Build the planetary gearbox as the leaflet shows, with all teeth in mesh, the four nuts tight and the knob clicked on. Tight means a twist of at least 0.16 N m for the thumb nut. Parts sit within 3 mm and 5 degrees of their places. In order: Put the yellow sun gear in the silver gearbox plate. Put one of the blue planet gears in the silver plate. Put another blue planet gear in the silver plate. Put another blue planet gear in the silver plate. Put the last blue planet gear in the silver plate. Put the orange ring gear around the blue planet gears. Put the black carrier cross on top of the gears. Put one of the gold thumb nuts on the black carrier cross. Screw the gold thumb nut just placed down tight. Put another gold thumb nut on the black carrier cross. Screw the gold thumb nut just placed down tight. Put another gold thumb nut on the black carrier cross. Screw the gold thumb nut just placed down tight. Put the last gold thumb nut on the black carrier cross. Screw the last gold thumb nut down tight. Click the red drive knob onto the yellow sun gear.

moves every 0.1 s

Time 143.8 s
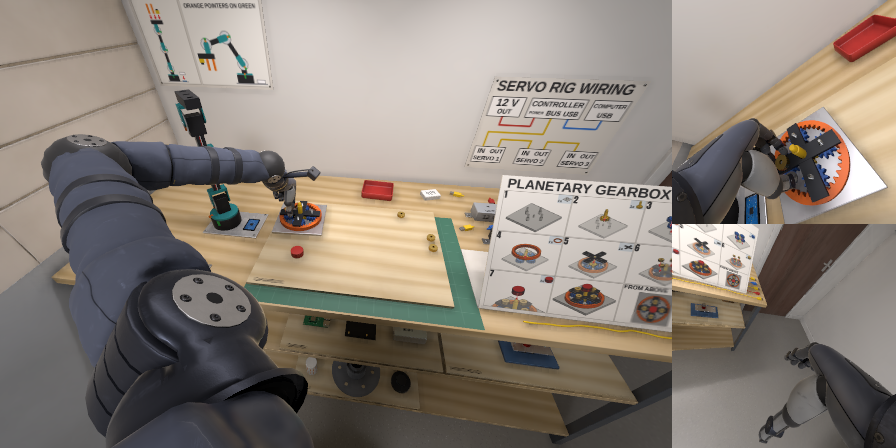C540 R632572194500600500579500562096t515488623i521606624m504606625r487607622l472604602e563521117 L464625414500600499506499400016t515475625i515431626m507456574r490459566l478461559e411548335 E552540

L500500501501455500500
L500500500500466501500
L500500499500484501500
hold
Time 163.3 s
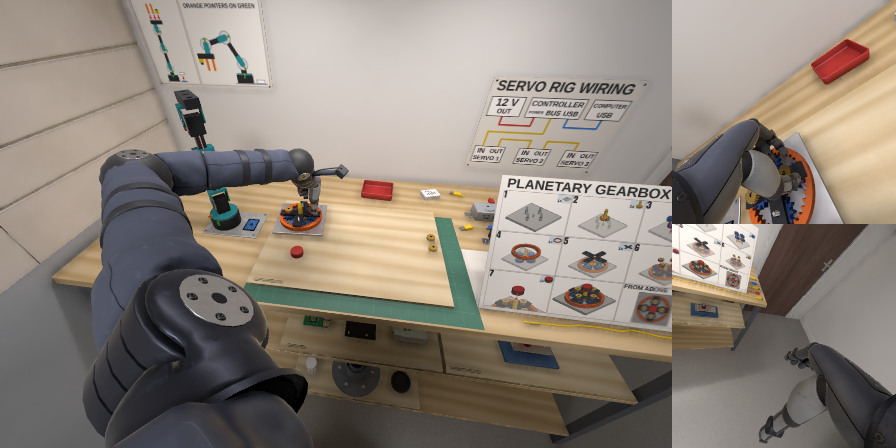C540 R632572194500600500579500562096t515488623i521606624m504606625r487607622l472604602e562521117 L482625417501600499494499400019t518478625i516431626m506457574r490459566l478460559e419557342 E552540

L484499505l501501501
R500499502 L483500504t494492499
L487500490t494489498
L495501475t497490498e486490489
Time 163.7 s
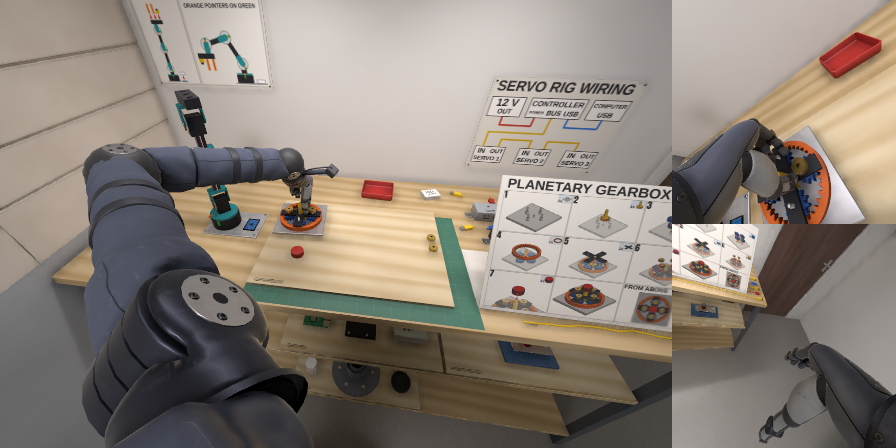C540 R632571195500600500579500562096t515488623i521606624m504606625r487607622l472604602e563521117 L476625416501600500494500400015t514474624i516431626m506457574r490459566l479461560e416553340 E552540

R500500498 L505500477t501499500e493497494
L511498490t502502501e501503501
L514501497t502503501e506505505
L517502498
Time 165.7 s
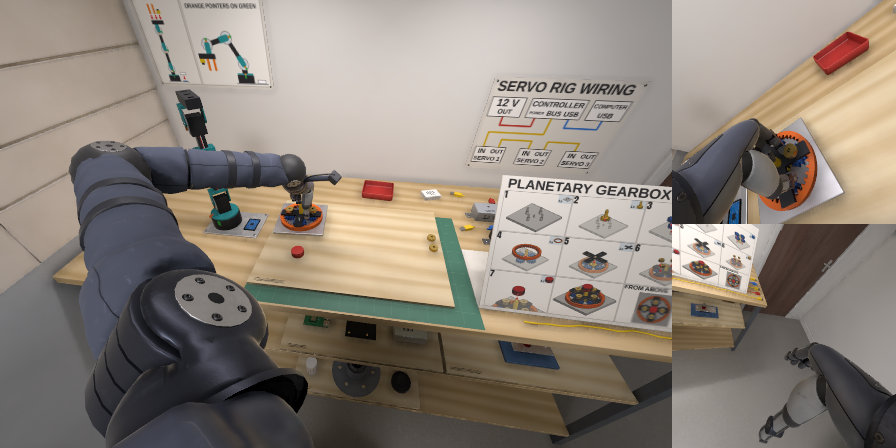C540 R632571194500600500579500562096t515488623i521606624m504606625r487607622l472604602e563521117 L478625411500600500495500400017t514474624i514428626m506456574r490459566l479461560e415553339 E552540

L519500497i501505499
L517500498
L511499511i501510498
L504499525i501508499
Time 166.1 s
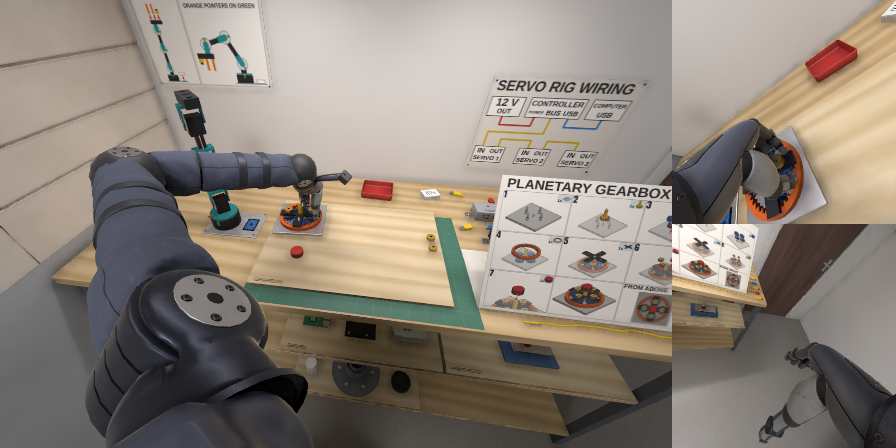C540 R632572195500600500579500562096t515488623i521606624m504606625r487607622l472604602e562521117 L484625412500600500494500400015t515475624i515432625m506456574r490459566l479461560e418556342 E552540

L495500521i500501500
L489501509i500498501
R500500500 L485499502
L483499501
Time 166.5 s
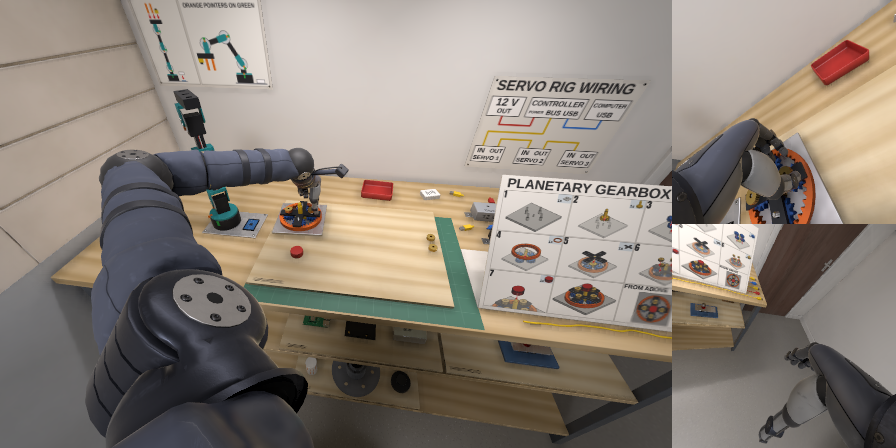C540 R632572194500600500579500562096t515488623i521606624m504606625r487607622l472604602e562521117 L482625417501600499494499400017t520476625i515432625m506456574r490459566l479461560e419557342 E552540

L481500503t493497500
L482501503t491494499
L487500490t492490499
L496499475t498495499
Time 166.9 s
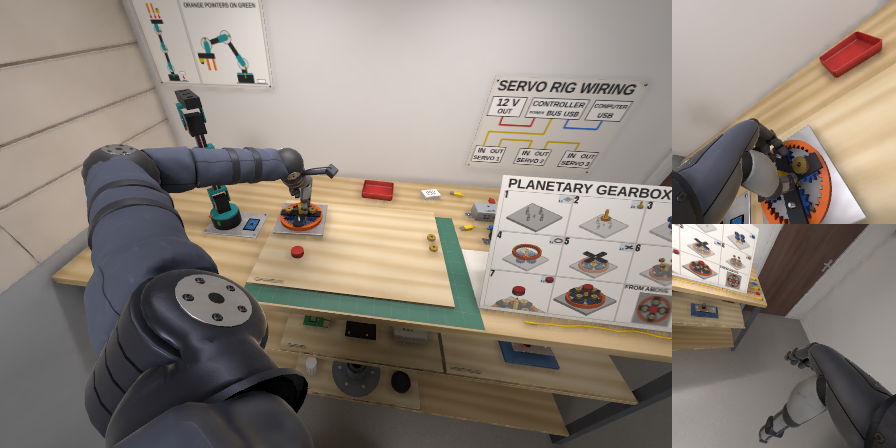C540 R632571195500600500579500562096t515488623i521606624m504606625r487607622l472604602e563521117 L476625416501600500494500400015t513475624i515432626m506456574r490459566l479461560e416553339 E552540

R500500498 L505498478t502500500
L512499489
R500500500 L515502497
L518502498
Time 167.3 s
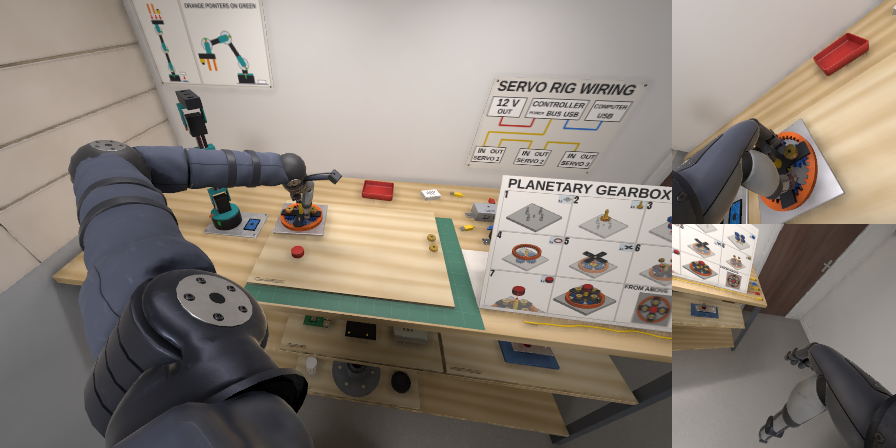C540 R632571194500600500579500562096t515488623i521606624m504606625r487607622l472604602e563521117 L478624411500600500495500400017t514474624i514427626m506456574r490459566l479461560e415552339 E552540

L519501497i501505499
L517501498i502509499
L510500511i502511498
L502499524
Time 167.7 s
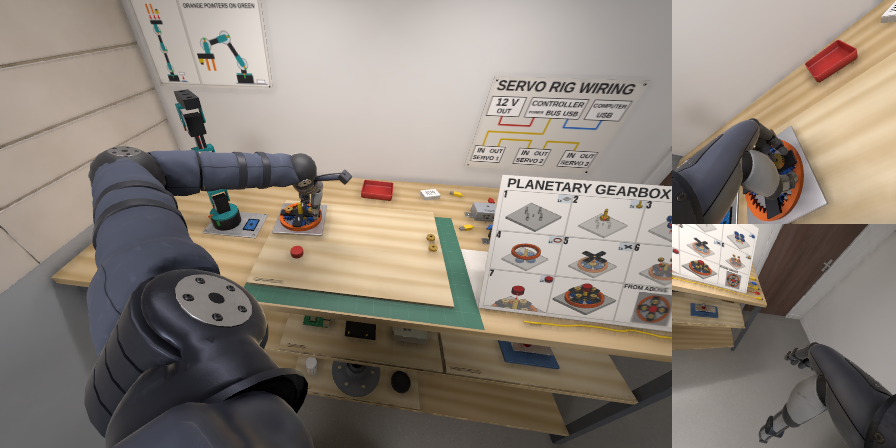C540 R632572194500600500579500562096t515488623i521606624m504606625r487607622l472604602e562521117 L484624412500600500494500400015t514475624i516433625m506456574r490459566l479461560e418556342 E552540

L495500520i499500500
L491501508i499498501
R500500500 L486500502t500499500i499497501
L483500502i500499500
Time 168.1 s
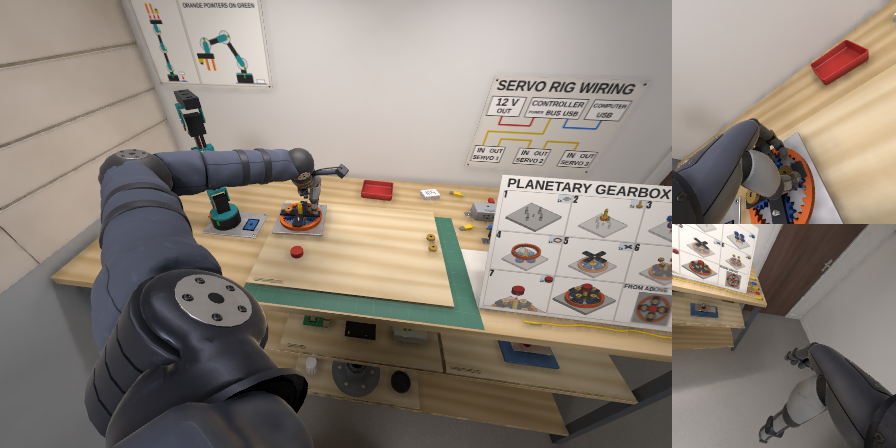C540 R632572195500600500579500562096t515488623i521606624m504606625r487607622l472604602e562521117 L482624417501600499494499400018t519478625i515432626m506456574r490459566l479461560e419557342 E552540

L482501505t495496499
L483501505t494493499
L488501491t494490498
L497501475t498494499
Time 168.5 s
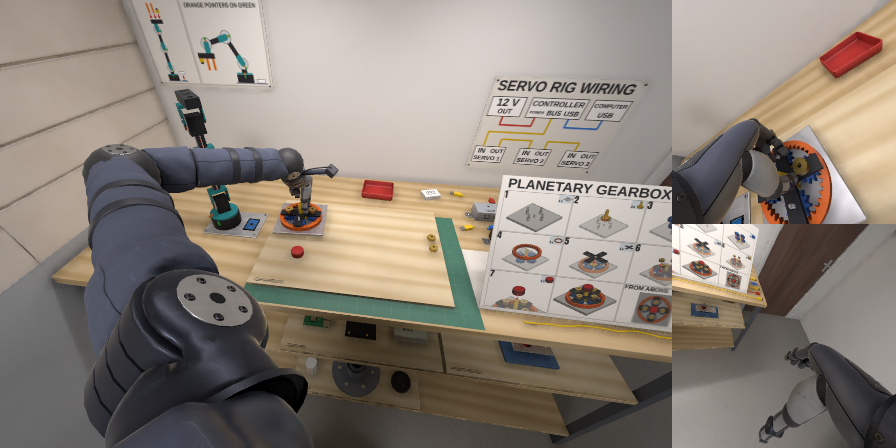C540 R632571194500600500579500562096t515488623i521606624m504606625r487607622l472604602e563521117 L476625416501600500494500400015t514474624i515432625m506456574r490459566l479461560e416554339 E552540

L506499477t501500500
R500500498 L511499489
R500500500 L514501497t502502500
L517501497
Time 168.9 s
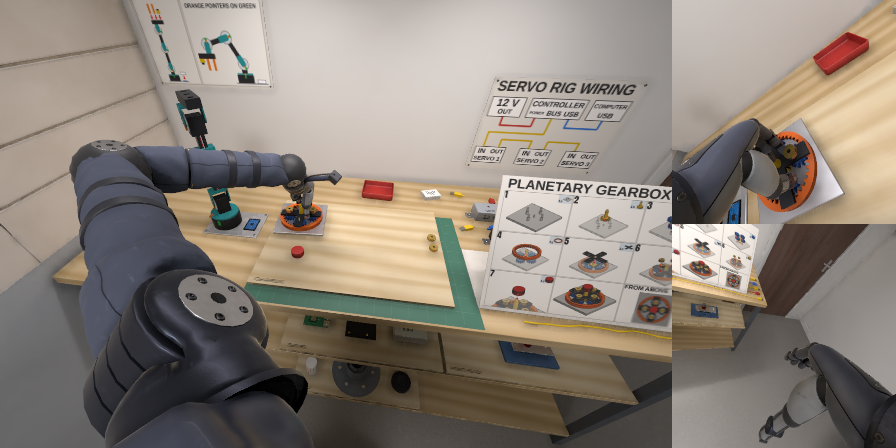C540 R632571194500600500579500562096t515488623i521606624m504606625r487607622l472604602e563521117 L479625411500600500495500400017t514474624i514428626m506456574r490459566l479461560e416552339 E552540

L518501496
L517500497i502508499
L512500510i502511499
L504499524i501510499
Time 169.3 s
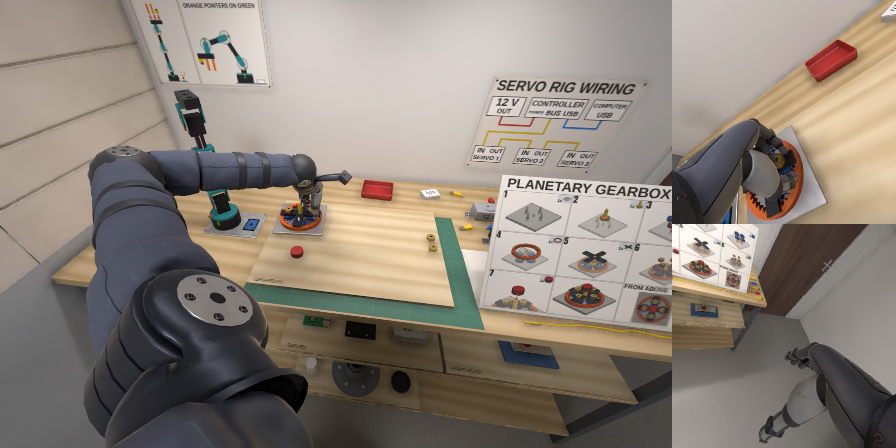C540 R632572194500600500579500562096t515488623i521606624m504606625r487607622l472604602e562521117 L484625412500600500494500400015t515474624i516432625m506456574r490459566l479461560e418556342 E552540

L495500521i500501500
L490500510i499498500
R500500500 L485499502
L483499501
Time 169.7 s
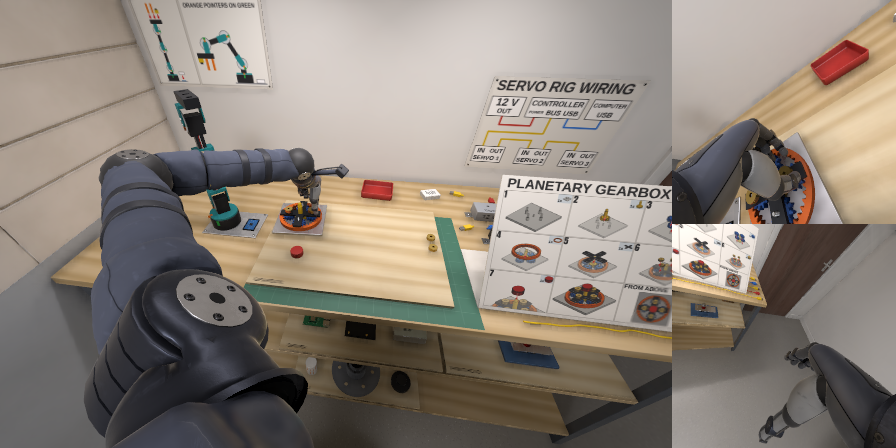C540 R632572195500600500579500562096t515488623i521606624m504606625r487607622l472604602e562521117 L482624417501600499494499400017t520477624i515433625m506456574r490459566l479461560e419557342 E552540

L486500502t494497500
L492501503t493494499i500499500
Lt494491499
Lt496490499
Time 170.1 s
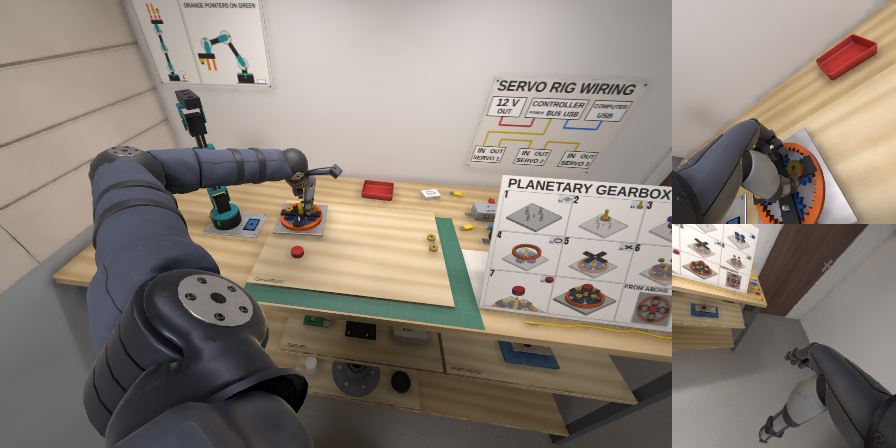C540 R632571195500600500579500562096t515488623i521606624m504606625r487607622l472604602e563521117 L479625417500600500494500400020t514479625i515432625m506456574r490459566l479461560e418555341 E552540

R501500499 L501500501t498491499
Lt500491499
Lt502492499
Lt504493499
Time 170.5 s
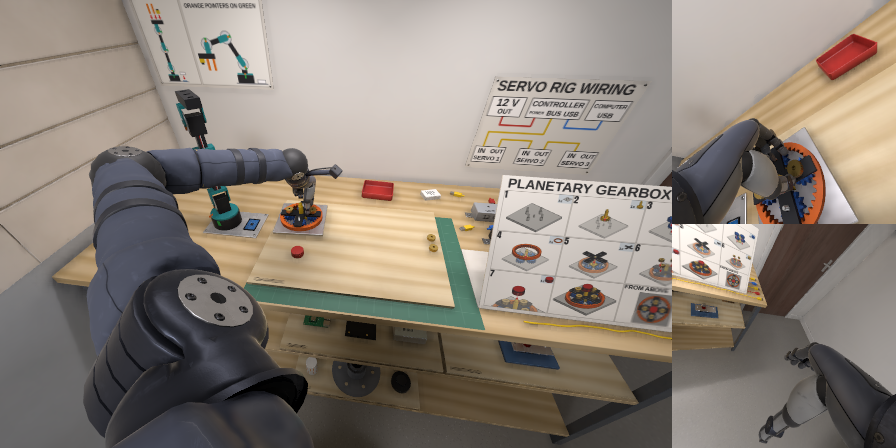C540 R632571194500600500579500562096t515488623i521606624m504606625r487607622l472604602e563521117 L479625417500600500494500400016t510475625i515432625m506456574r490459566l479461560e418556341 E552540

hold
Lt506493498
hold
L500499501t507493498
L497499504t507493499
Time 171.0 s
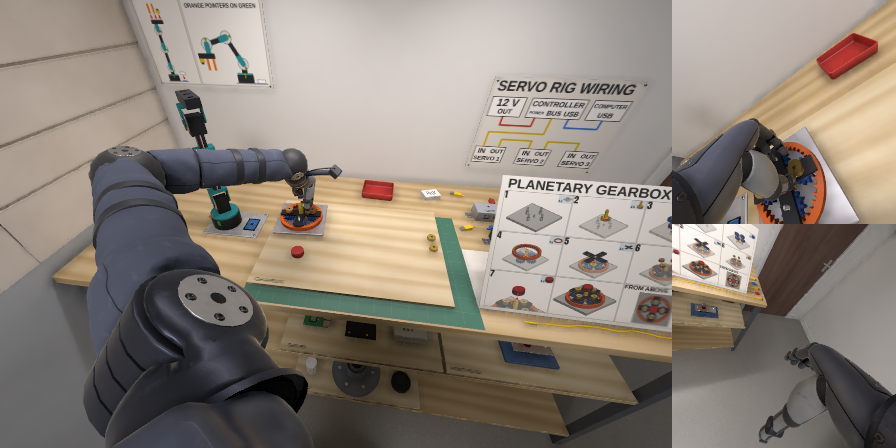C540 R632571194500600500579500562096t515488623i521606624m504606625r487607622l472604602e563521117 L478625417500600500494500400016t512475624i515432625m506456574r490459566l479461560e418555341 E552540

L494499500
L495499486t506493499
L499500475
L505500480t501500500
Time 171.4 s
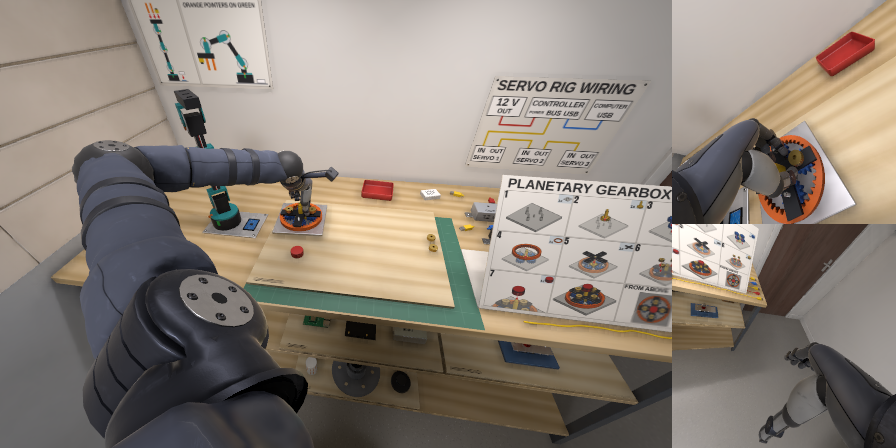C540 R632571194500600500579500562096t515488623i521606624m504606625r487607622l472604602e563521117 L476625412500600500494500400010t519469623i515432625m506456574r490459566l479461560e415552338 E552540

L510500491t497505501
R500500501 L514500498t496506501
L516500498i501504500
L517500496i501507499
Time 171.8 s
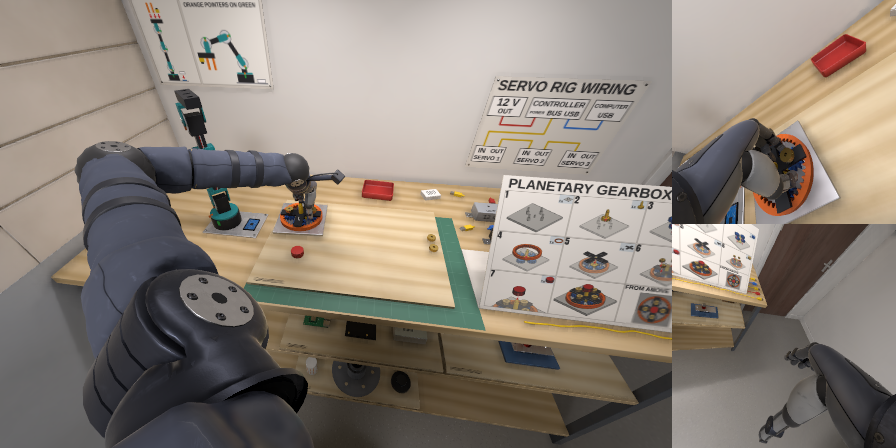C540 R632571194500600500579500562096t515488623i521606624m504606625r487607622l472604602e563521116 L480625410500600500494500400018t516474624i514425626m506456574r490459566l479461560e416553339 E552540

L516500500i501509499
L510500514i502511499
L502500524i501506499
L495500518i500499500
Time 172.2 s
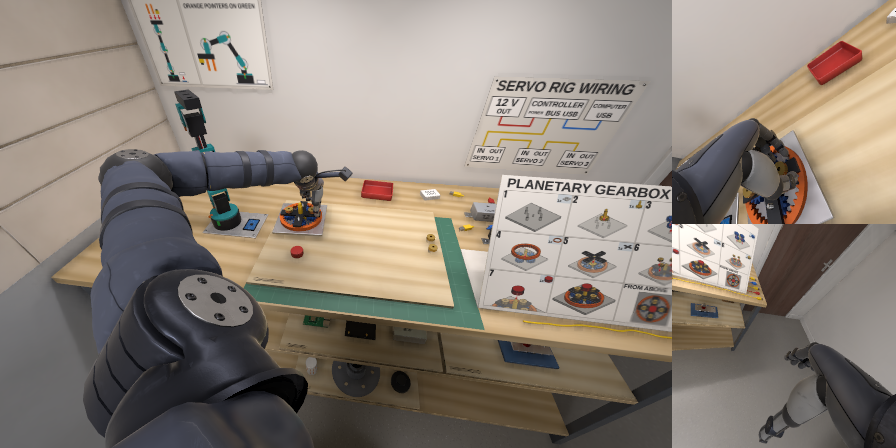C540 R632572195500600500579500562096t515488623i521606624m504606625r487607622l472604602e562521117 L484625414500600500494500400014t515475624i516434625m506456574r490459566l479461560e420558343 E552540

L490500506
L486499501
L483499502t496498500
L482500505
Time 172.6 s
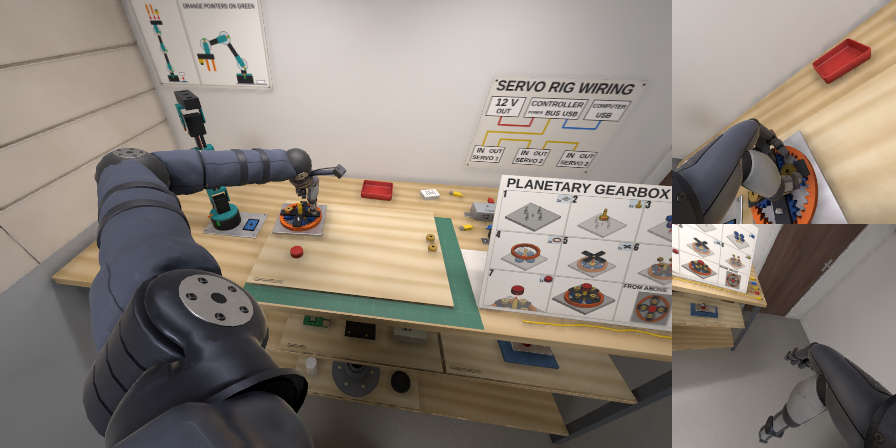C540 R632572195500600500579500562096t515488623i521606624m504606625r487607622l472604602e562521117 L480624417501600500494500400020t520480625i516432625m506456574r490459566l479461560e418556342 E552540

R499499502 L484501502t492493499
L489501487t493490498
L497501475t498494499
R500501498 L506499480t502500500
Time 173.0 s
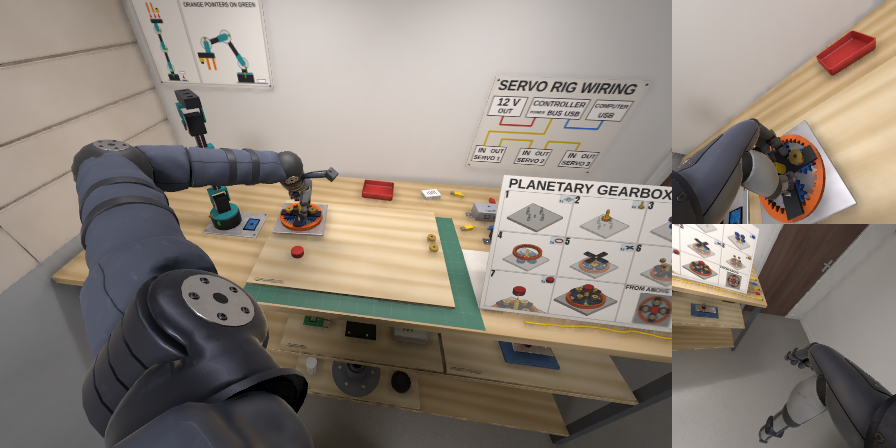C541 R632571195500600500579500562096t515488623i521606624m504606625r487607622l472604602e563521117 L476625414500600500494500400014t512473624i516432625m506456574r490459566l479461560e415551338 E552540

L512499491
L515500498
L518501498t501501500
L518501496
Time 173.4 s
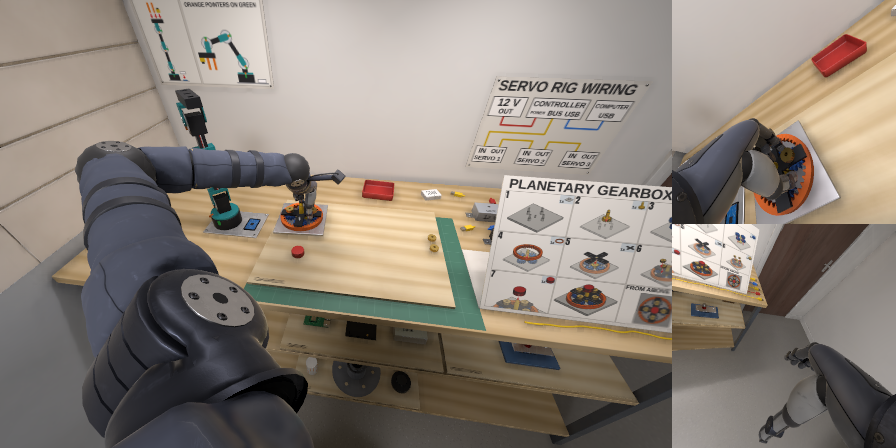C541 R632571194500600500579500562096t515488623i521606624m504606625r487607622l472604602e563521116 L481625410500600500494500400018t515474624i514425626m506456574r490459566l479461560e417553339 E552540

L516500499i501509499
L510500514i501510499
L502501526i500505499
R500499501 L494501519i500499500
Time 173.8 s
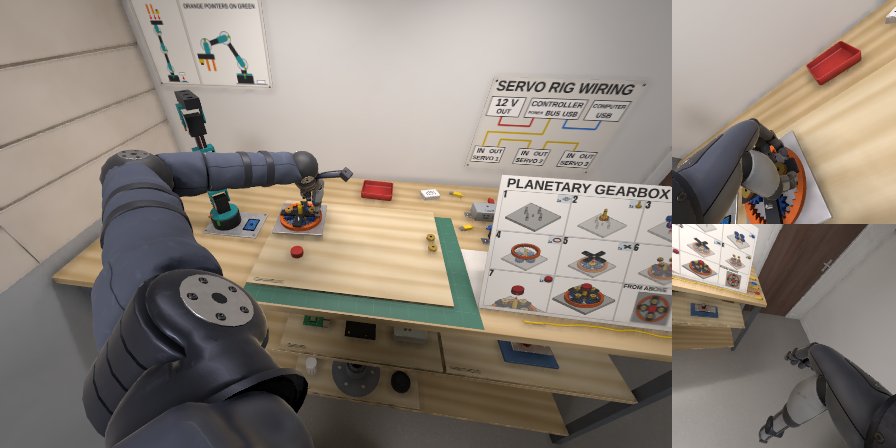C540 R632572195500600500579500562096t515488623i521606624m504606625r487607622l472604602e562521117 L485625416500600500494500400014t515475624i515434625m506456574r490459566l479461560e420558343 E552540

R500499501 L488499507
L485499501
L483499502
L482499505t493497499
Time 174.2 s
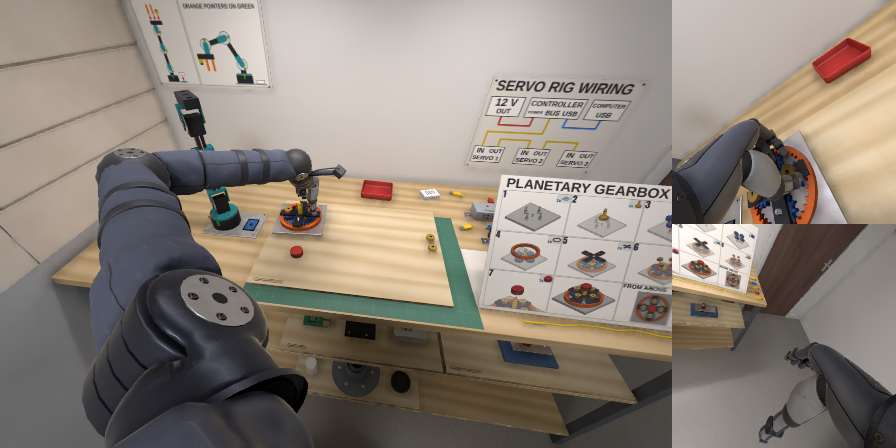C540 R632572195500600500579500562096t515488623i521606624m504606625r487607622l472604602e562521117 L480625417501600499494500400021t521480625i515432625m506456574r490459566l479461560e418556342 E552540

R499499502 L484500502t492493499
L489500487t492489498
L498501474t498493499
R501501498 L506499479t501499500
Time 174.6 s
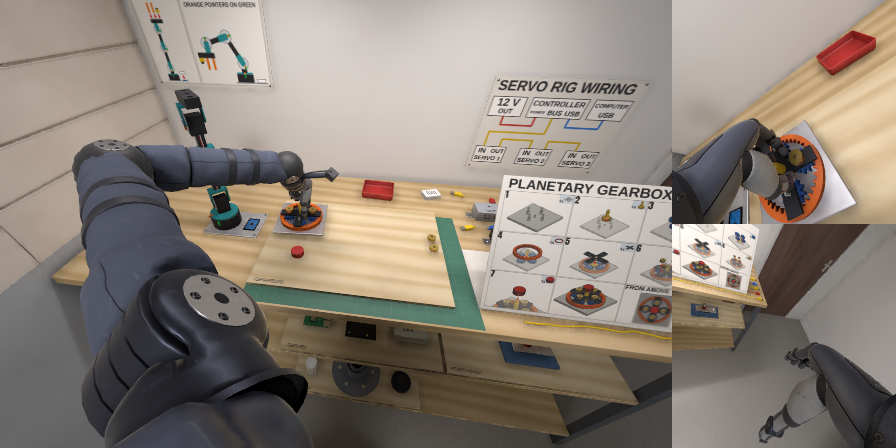C540 R632571195500600500579500562096t515488623i521606624m504606625r487607622l472604602e563521117 L476625412500600500494500400013t512473624i515432625m506456574r490459566l479461560e415551338 E552540

L512499491t503502501
R500500500 L515500498
L518501498
L518500496i501507500
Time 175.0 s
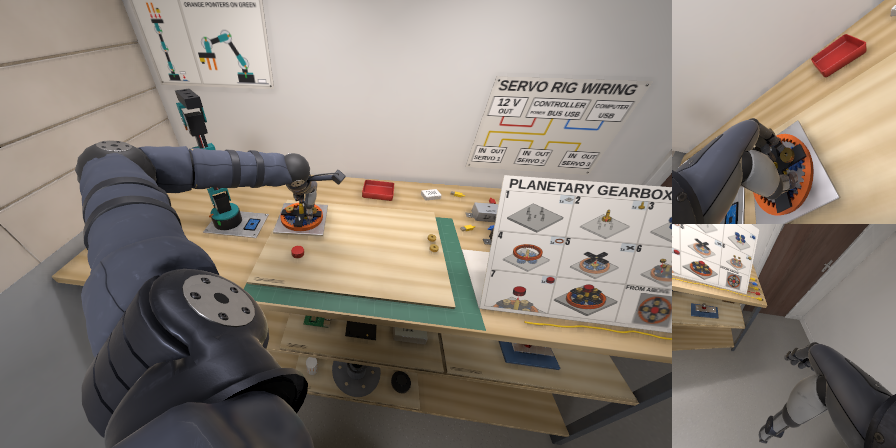C541 R632571194500600500579500562096t515488623i521606624m504606625r487607622l472604602e563521116 L481625410500600500494500400019t515475625i514425626m506456574r490459566l479461560e417553339 E552540

L516500499i502509499
L509500514i501511499
L501500525i500504499
L494501519i500499500
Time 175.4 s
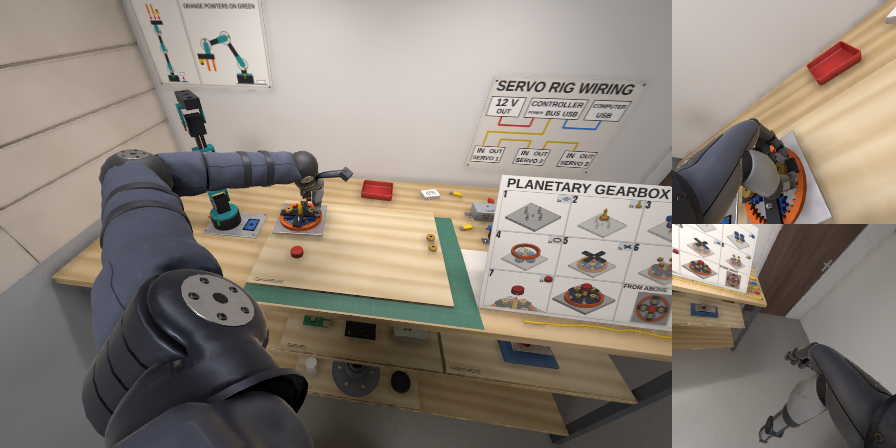C540 R632572194500600500579500562096t515488623i521606624m504606625r487607622l472604602e562521117 L485625416500600500494500400014t515475625i515434625m506456574r490459566l479461560e420558343 E552540

L488500507
R500500500 L485499500i500498500
L483499501
L483500505t494497499
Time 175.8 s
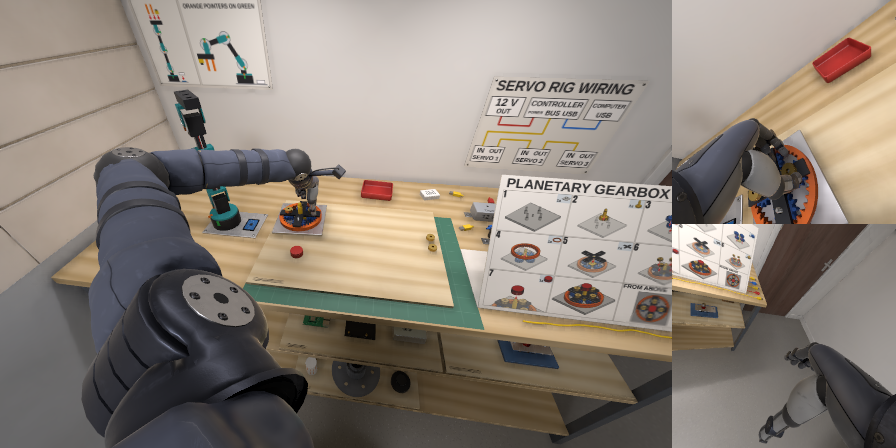C540 R632572195500600500579500562096t515488623i521606624m504606625r487607622l472604602e562521117 L481625417501600500494500400019t520478625i515432625m506456574r490459566l479461560e418556342 E552540

L484501503t493494498
L489500487t494491498
L497500475t498495499e488489490
R500500497 L506498480t501499500
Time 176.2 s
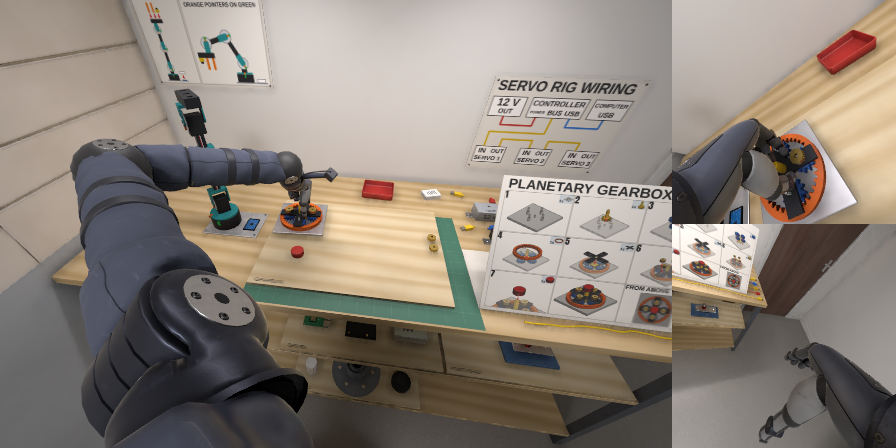C540 R632571195500600500579500562096t515488623i521606624m504606625r487607622l472604602e563521117 L476625412500600500494500400014t513474624i515432625m506456574r490459566l479461560e415551338 E552540

R500500498 L513498492t502501501
L515501498
L518502498
L518501496i501505500
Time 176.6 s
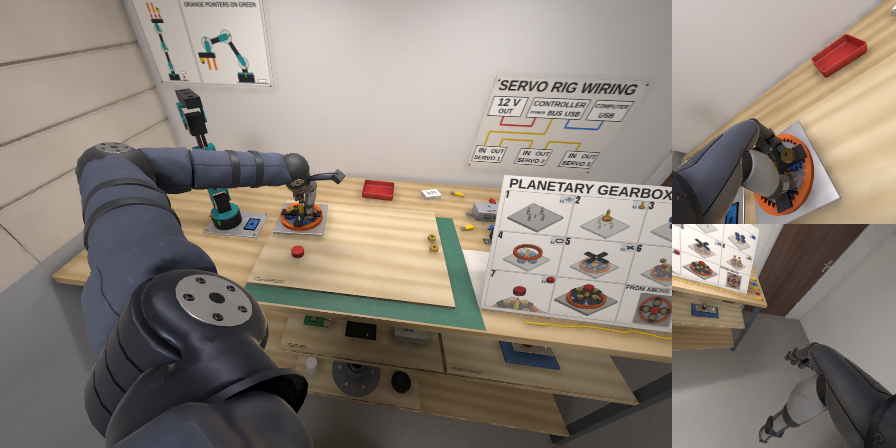C541 R632571194500600500579500562096t515488623i521606624m504606625r487607622l472604602e563521116 L481625410500600500494500400019t514475625i514425626m506456574r490459566l479461560e417554339 E552540

L515500500i502508500
L509500515i501510499
L502500525i500505499
L495501519i499500500
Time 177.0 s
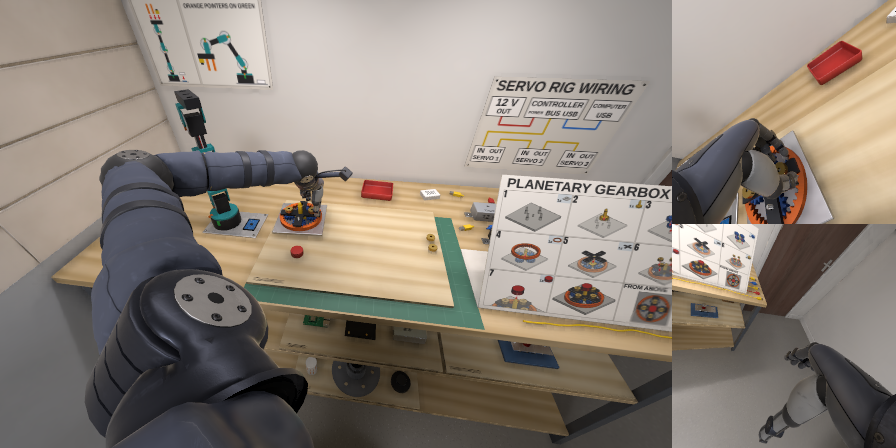C540 R632571194500600500579500562096t515488623i521606624m504606625r487607622l472604602e562521117 L484625416500600500494500400014t514475625i515434625m506456574r490459566l479461560e420558343 E552540

L489500507i500498500
L485499501i500498500
L483499501
R499499501 L482500504t493498499
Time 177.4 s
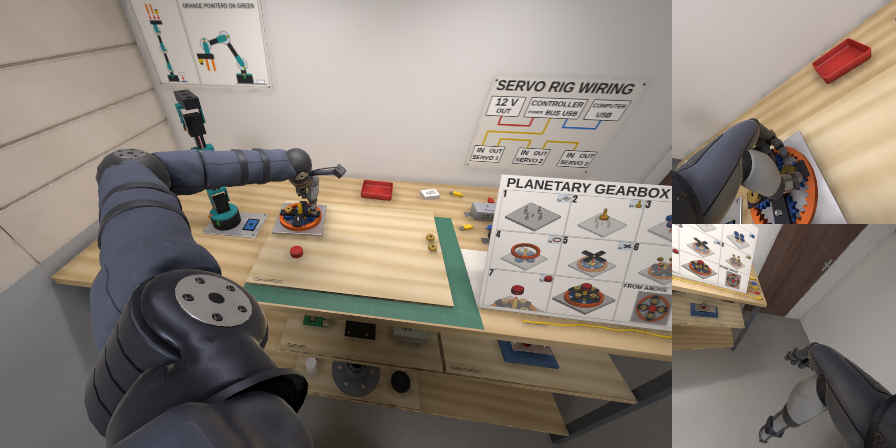C540 R632572195500600500579500562096t515488623i521606624m504606625r487607622l472604602e562521117 L480625418501600499494500400020t522480625i515432625m506456574r490459566l479461560e418557342 E552540

R499499502 L483500501t491494498
L487500487t491490498
L496500474t496491498
L505500479t501499500
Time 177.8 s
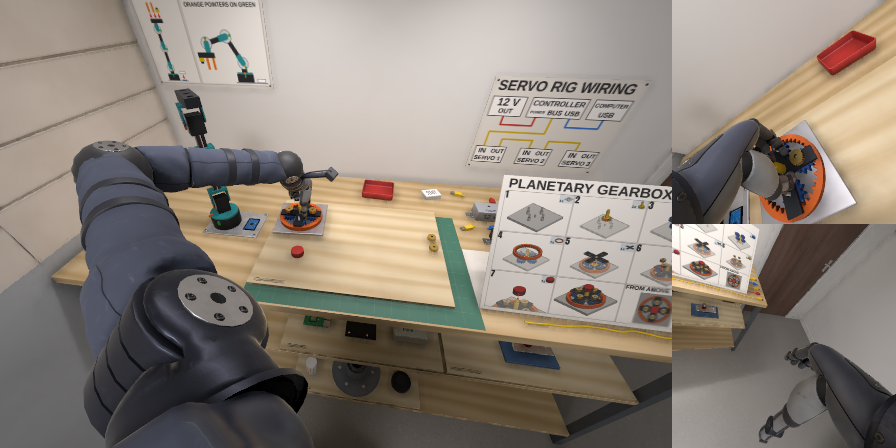C540 R632571195500600500579500562096t515488623i521606624m504606625r487607622l472604602e563521117 L476625412500600500494500400014t512473624i515432625m506456574r490459566l479461560e415552338 E552540

R501500498 L513499491
L516501498t503502501
L518501498
L519499496i502506499
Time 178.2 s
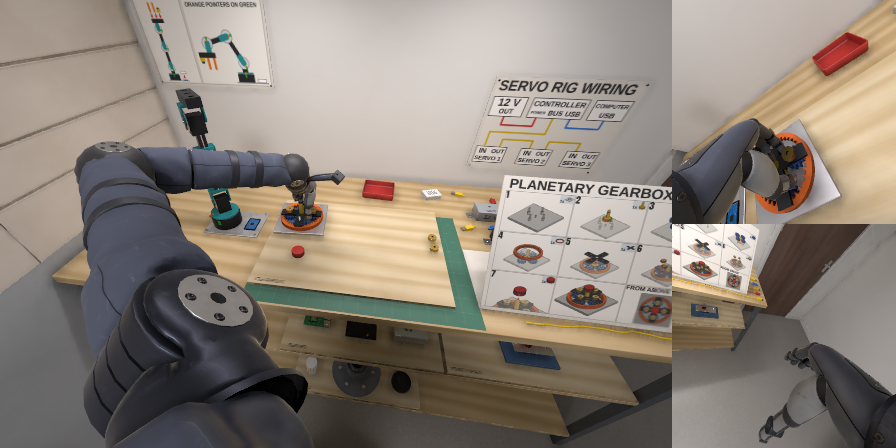C540 R632571194500600500579500562096t515488623i521606624m504606625r487607622l472604602e563521117 L479625410500600500495500400018t515474624i514426626m506456574r490459566l479461560e417553339 E552540

R501502498 L519499499i502509499
L511500514i502512499
L502500525i500505500
L494501518i499500500
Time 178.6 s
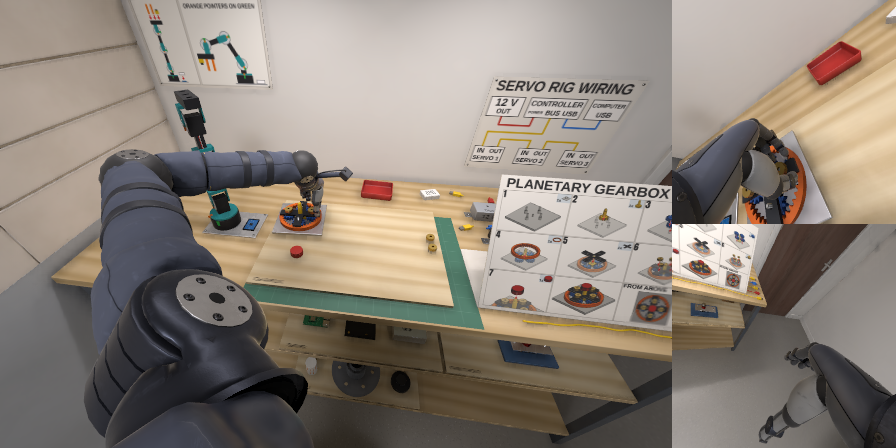C540 R632572194500600500579500562096t515488623i521606624m504606625r487607622l472604602e562521117 L485625416500600500494500400014t515475624i516434625m506456574r490459566l479461560e420558343 E552540

R500499502 L488501506i499498500
R501500500 L485499501
L485498502t497499499i500498500
Lt494497499i500499500
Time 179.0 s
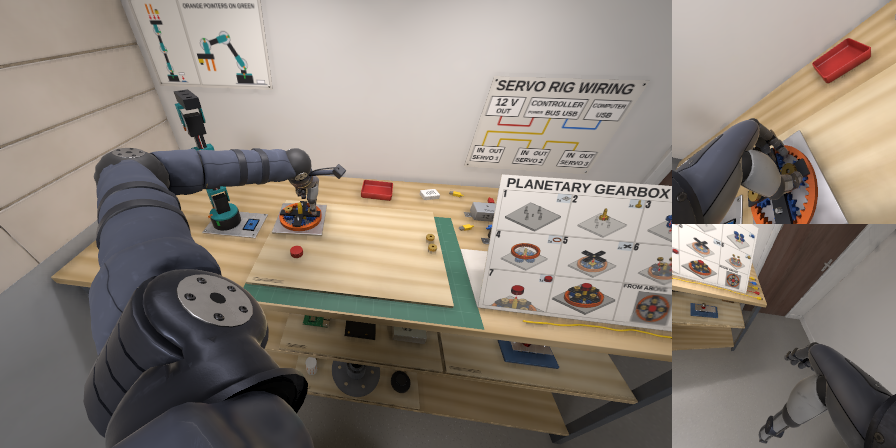C540 R632572195500600500579500562096t515488623i521606624m504606625r487607622l472604602e562521117 L480624417501600500494500400019t522478625i515432625m506456574r490459566l479461560e418556342 E552540

L493501503t491495499
L494500502t489493499
Lt487492498
L494500500t486491498
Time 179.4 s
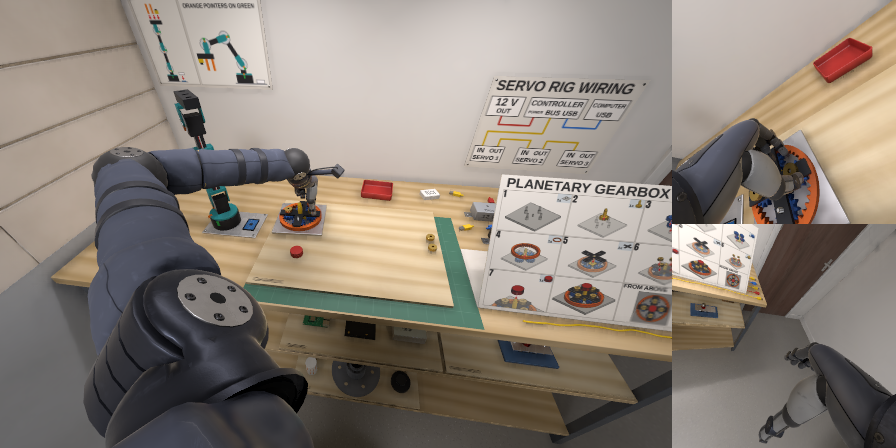C540 R632572195500600500579500562096t515488623i521606624m504606625r487607622l472604602e562521117 L480624417501600499494500400020t522479625i515432625m506456574r490459566l479461560e418556342 E552540

L497501494t485491498
L502500490500496500500t492489498
R500500500 L504500492500484500500
L503500497500473500500t505501501
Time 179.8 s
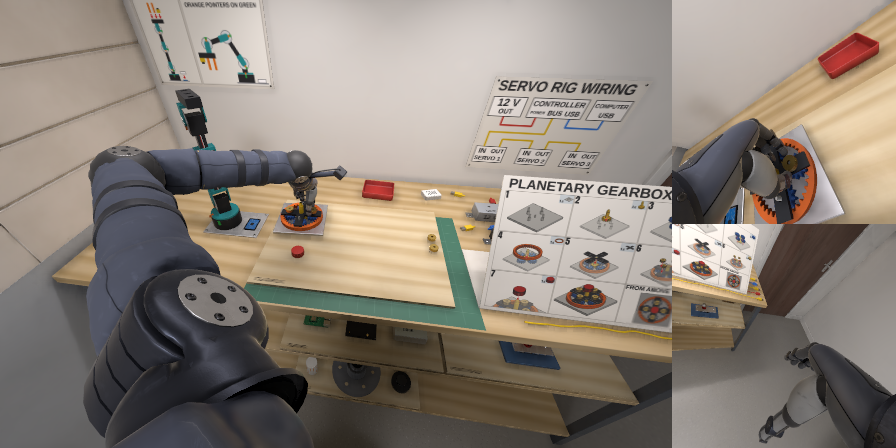C540 R632571195500600500579500562096t515488623i521606624m504606625r487607622l472604602e563521117 L480625414501600500499500400011t507470623i515432625m506456574r490459566l479461560e419556341 E552540

L502500500500468501500t508505501
L501500500500471501500t507505501
L500500500500483500500
L499500500500494500500
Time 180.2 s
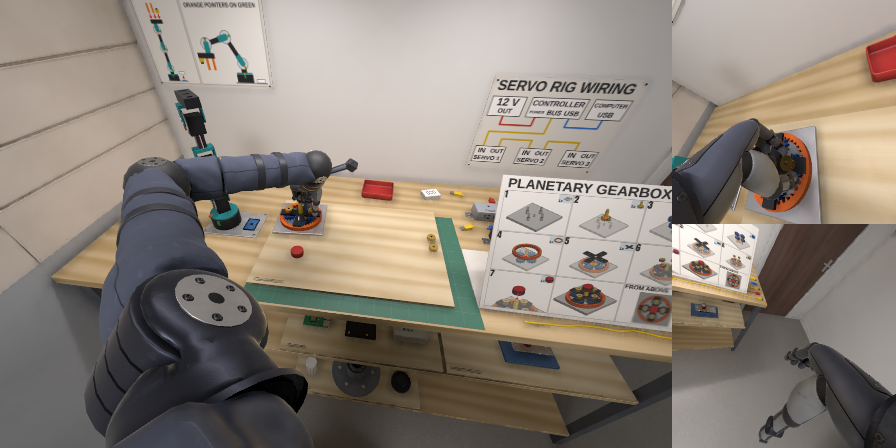C540 R632571194500600500579500562096t515488623i521606624m504606625r487607622l472604602e563521117 L481625414501600500541500409015t515474624i515432625m506456574r490459566l479461560e424562345 E552540

hold
hold
Lt500495500i500504500
R500500500 L499499500
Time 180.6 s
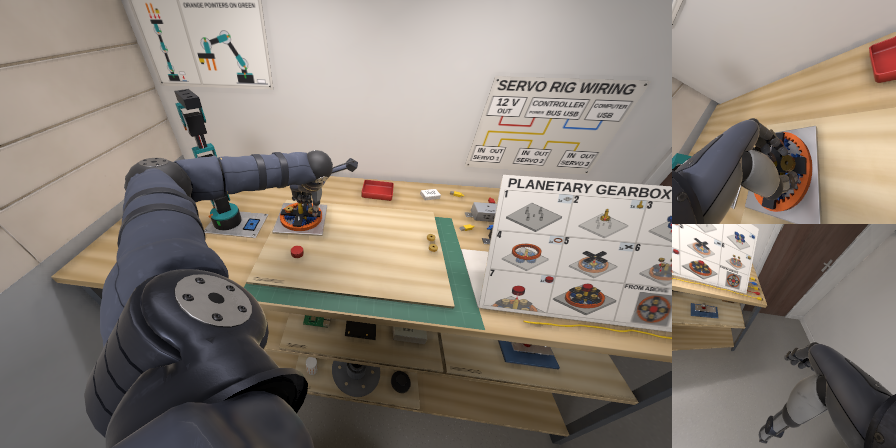C540 R632571195500600500579500562096t515488623i521606624m504606625r487607622l472604602e563521117 L480625414500600500541500409014t515474624i515432625m506456574r490459566l479461560e425562345 E552540

Li500504500
Lt500496500i500504500
Lt500501500i500505500
Lt501494498i501507498l500500499
Lt501485495i502514495m500500497r500500497l500500497
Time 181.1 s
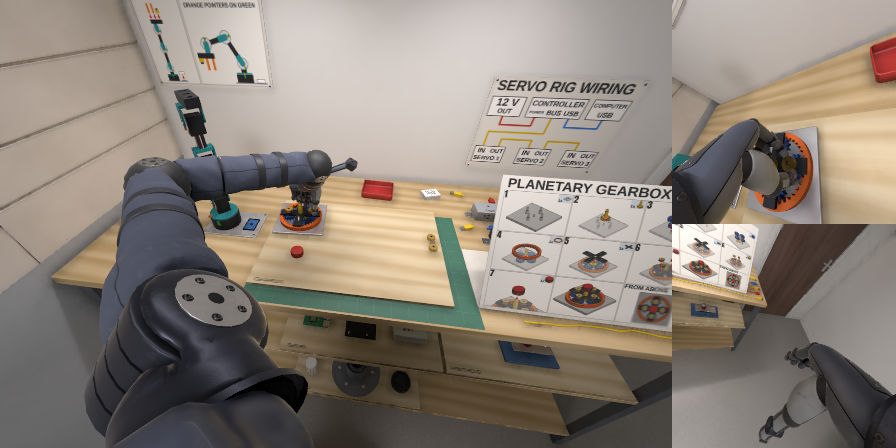C540 R632571194500600500579500562096t515488623i521606624m504606625r487607622l472604602e563521117 L480624414500600500541500409009t515471624i515437625m506456574r490459566l479461559e424562345 E552540

L500500500500502500500t502481494i503516494
L500500500500514500500t501482495m500500497r500500497l501500497
L499499500500526500500t501481494i503517494m500500497r500500497l501499497
L499499500500532500500t500480493i503518493m500500497
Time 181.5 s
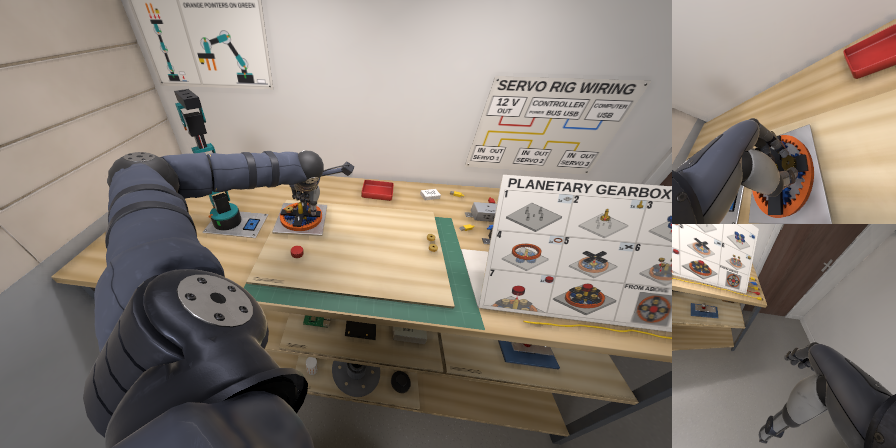C540 R632571194500600500579500562096t515488623i521606624m504606625r487607622l472604602e563521117 L480624414500600500518500402008t518469624i516437625m506456570r490460561l479460555e421559343 E552540

L499499500500533500500m500500497r500500497l500500498
L499499500500533500500t498480493m500500497r500499497l500500498
L499499500500534499500
L499500500500534499500m500500497r500499497l500499498
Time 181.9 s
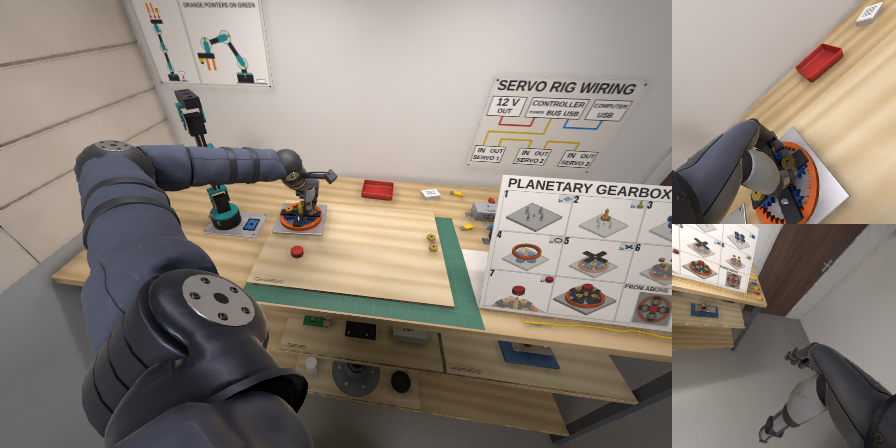C540 R632571194500600500579500562096t515488623i521606624m504606625r487607622l472604602e563521117 L480624414500600499469499405006t518468624i516438625m506456566r490459558l479460553e416552339 E552540

L499500500500531499500
L499499501500520499500t497483494i503519493m500500497r500499498
hold
Lt495483494m500499498r499499499l500499499
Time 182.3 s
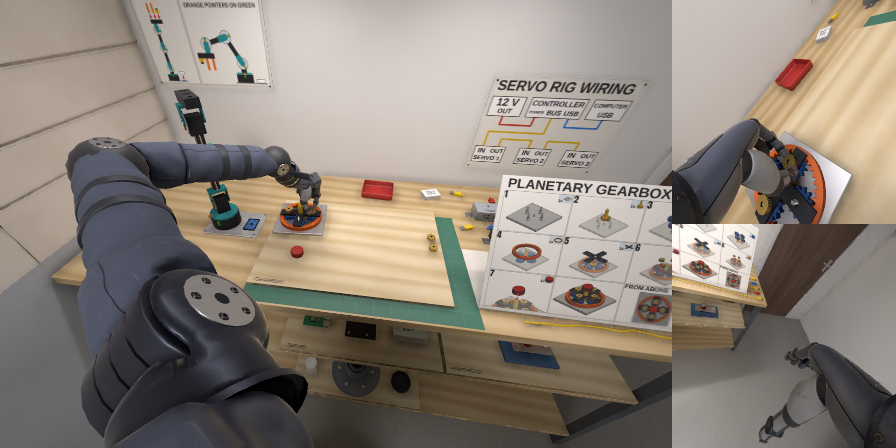C540 R632571194500600500579500562096t515488623i521606624m504606625r487607622l472604602e563521117 L480624414500600499448500415006t519468624i516437625m506456563r490458556l479459552e415551338 E552540

hold
Lt496487496i502515495
Lt499496499i501505499m500500501r501500500
Lt500501500i500499500m500501501l500501501
Lt500502500i501498500
Lt499503500i500497500
hold
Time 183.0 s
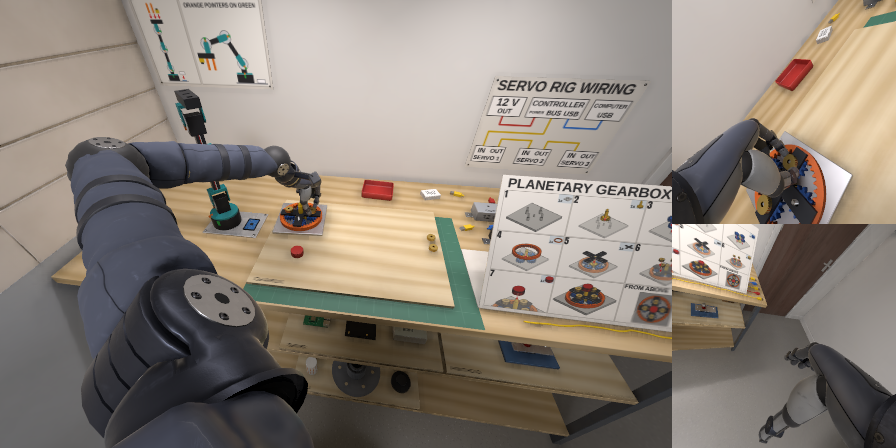C540 R632571194500600500579500562096t515488623i521606624m504606625r487607622l472604602e563521117 L480624414500600499448500415011t519471624i516434625m506456563r491458556l478459552e415551338 E552540

hold
Lt499502500m500501504r499500503l501500502
Lt497502500i499499500m500500506r499501504l501502503
Lt497502500m500501507r500503505l501501505
L500500499500498500500t497502500m500500502r500501505l500501503
